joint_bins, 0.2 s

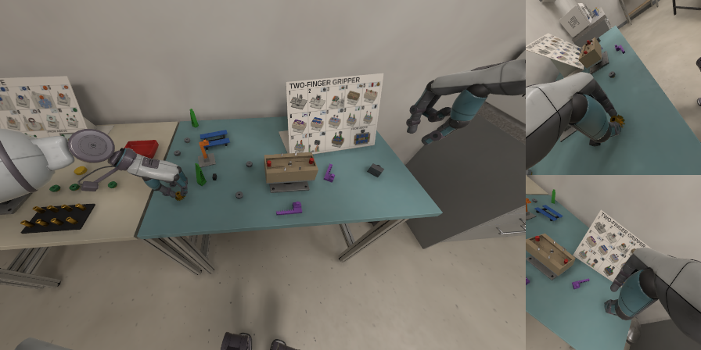R joints 125 77 -85 125 85 -67 25, 614 -297 300, 0 0 -100, 90 43 0, 10, tips 21 37 153, 23 80 155, 8 54 93. L joints 102 93 -97 124 111 -43 -53, 481 370 49, 2 -5 -100, -39 92 -5, 2, tips 21 -43 153, 24 -76 154, 9 -54 88. Torso joints 457. Base. Head 11 51. Camera 203 14 559, 62 12 -77, 18 -98 0

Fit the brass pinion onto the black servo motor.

128 128 128 128 128 128 128 22 128 128 128 128 128 128 128 128 128 129 129 131 129 129 125 130 0 128 128 128 128 128 128 128 128 126 128 128 128 128 128 128
